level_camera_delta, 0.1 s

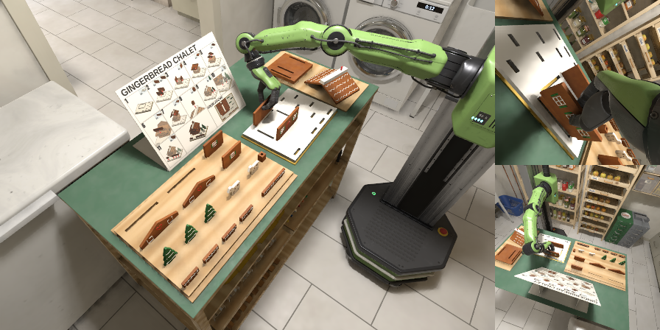R 60 753 875, -18 93 -31, 90 2 -44, 2, tips 15 35 125, 19 53 126, 4 52 124, -12 50 120. Base. Camera 836, -1 78 62, 100 1 0

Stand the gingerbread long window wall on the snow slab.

R499501499500502500498t501520493i500484493m501497499r500497498 B500500500
